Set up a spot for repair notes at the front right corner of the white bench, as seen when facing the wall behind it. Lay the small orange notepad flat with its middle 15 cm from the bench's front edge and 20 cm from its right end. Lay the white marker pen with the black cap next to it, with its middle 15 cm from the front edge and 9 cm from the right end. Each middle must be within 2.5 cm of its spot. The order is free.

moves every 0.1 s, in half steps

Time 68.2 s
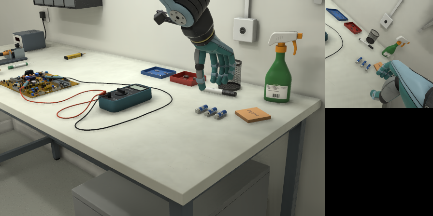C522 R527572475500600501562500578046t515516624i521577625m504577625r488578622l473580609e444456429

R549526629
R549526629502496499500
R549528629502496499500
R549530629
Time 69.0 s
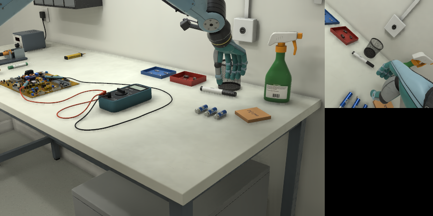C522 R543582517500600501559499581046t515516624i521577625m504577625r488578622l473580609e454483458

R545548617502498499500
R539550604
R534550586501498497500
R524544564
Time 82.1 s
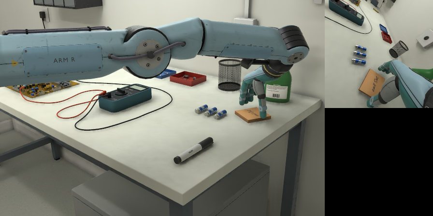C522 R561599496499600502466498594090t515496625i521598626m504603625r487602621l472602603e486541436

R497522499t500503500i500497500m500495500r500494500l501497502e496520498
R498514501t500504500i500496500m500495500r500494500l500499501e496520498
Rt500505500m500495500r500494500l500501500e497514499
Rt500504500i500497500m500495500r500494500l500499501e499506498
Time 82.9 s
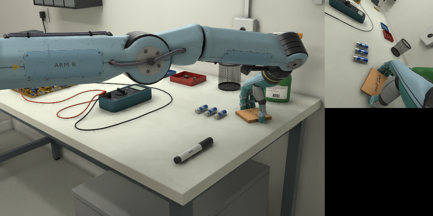C522 R561603496499600502466498594074t515501624i521589626m504590625r487588621l472596607e486544436

Rm500495500
Rt500504501i501500500m501500500r500499500l500496502
Rt500509501i500497500m500499500l500494502
Rt500515501i500494500m500498500r500498500l500494501
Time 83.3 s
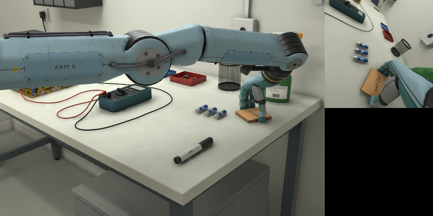C522 R561603496499600502466498594074t515500624i521589626m504589625r487588621l472590609e486545436

R497496499t500517500i500493500m500496499l500496500
R497488499i500494500r500497500l500500499
R497474499
R497458499m500496500l499503498
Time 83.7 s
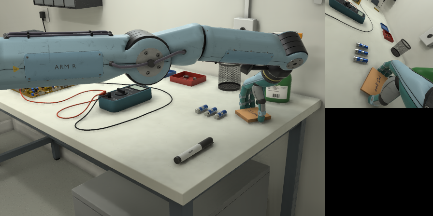C522 R561603496499600502466498594072t515503624i521589625m504589625r487588621l474583611e486544436

R493448497t500514500i500493500l499504498
R488448493l499504498
R488460493
R492476496
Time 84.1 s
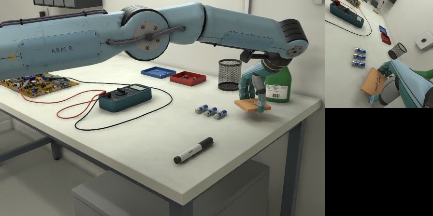C522 R560594496499600502466498594072t516503624i521589625m504589625r487588621l474583611e486530436

hold
hold
hold
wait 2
R496496501
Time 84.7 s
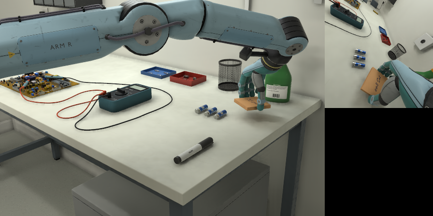C522 R560594496499600502466498594072t516503624i521589625m504589625r487587621l474583611e486528436

hold
hold
Rt499514500
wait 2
R476496490
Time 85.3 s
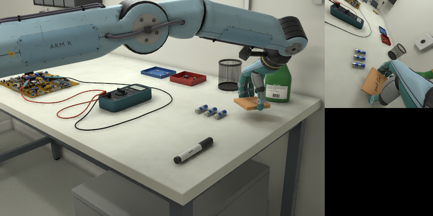C522 R560594496499600502466498594072t515503624i521589625m504589625r487587621l473583611e486528436

R457494479500496500500e477396501
R428488465499490498500e466358496
R405488453499482498500
R388488445500476500500
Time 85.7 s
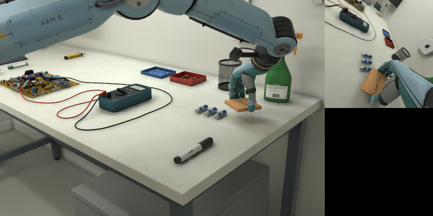C522 R550593491500600502462498592072t515503624i521589625m504589625r487587621l473583611e481508435

R377488441500472500500
R377488441500472500500
R377488441498472501500e458406473
R377488441498472501500e458414470
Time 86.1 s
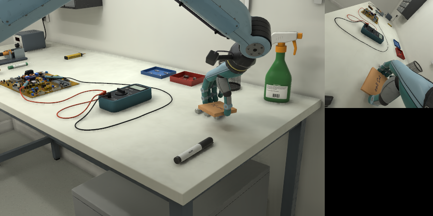C522 R530591481500600502448498585072t515503624i521589625m504589625r487587621l473584611e473488431

R379488439499470503500
R379494439499470503500
R379500439499470503500
R385514445498472501500
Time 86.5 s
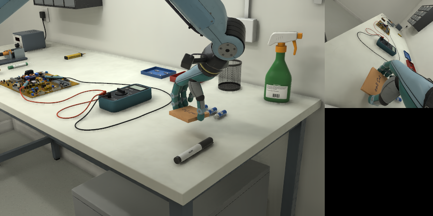C522 R513591472499600502436498576072t515503624i521589625m504589625r487587621l473584611e466476427

R396528450500476500500e479468483
R420542460500482500500e495490486
R445550472e510508490
R470550484498494501500
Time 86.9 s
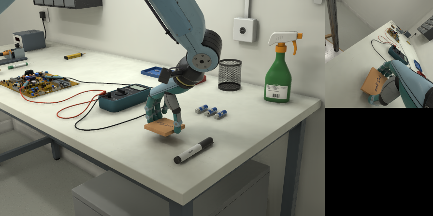C522 R496596464499600502426498567072t515503624i521589625m504589625r487587621l473584611e464472424

R486542493
R493528497
hold
hold
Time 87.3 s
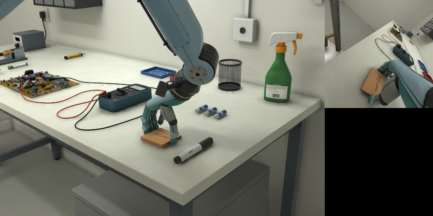C522 R494603462499600501425498566072t515503624i521589625m504589625r487588621l473584611e466475425

hold
Rt499510500i500495500m500496499l499502499
R498496501t500503500i500499500m500499500r500499500l500501500
Rt500499500i500501500m500501500r500501500l500501500
R498492501
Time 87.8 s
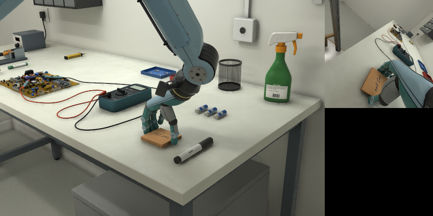C522 R494603462499600501425498566075t515501624i521590625m504590625r487588621l473584611e466475425

R499478498i500501500m500501500r500502500l500502500
R499458498t500499500i500501500m500502500
R503428493t500497500i500504500m500504500r500504500l500504499
R509406489t500494500i500507500m500507500r500509500l499509497
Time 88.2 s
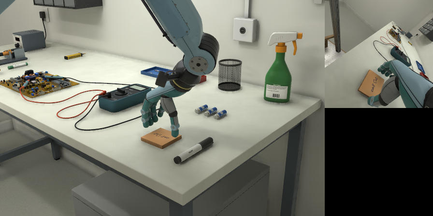C522 R494595462499600501425498566080t515499624i521593625m504593625r487591621l473587610e464472425

R524392474t500492500i500509500m500509500r500512500l500510497e462452473
R537392463t500492500i500509500m500509500r500511500l500511496
R547404451i500505500l500508496
R548418453i500502500l499508496
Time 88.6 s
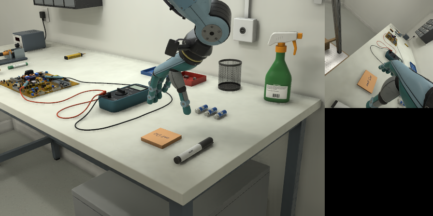C522 R500580457499600501425498566096t515491624i521604625m504603625r487604621l473597606e458464420

R541438457
R532454466
R520472479
R509486489
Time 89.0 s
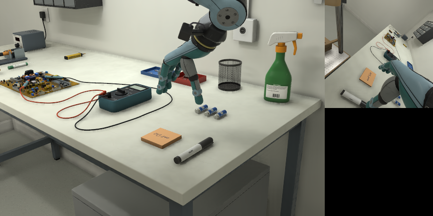C522 R506571451499600501425498566096t515490623i521604625m504603625r487604621l473601604e457463417

hold
hold
hold
hold
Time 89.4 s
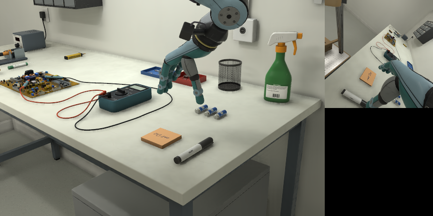C522 R507571450499600501425498566096t515490623i521604625m504603625r487604621l473601604e457463417

hold
hold
hold
hold
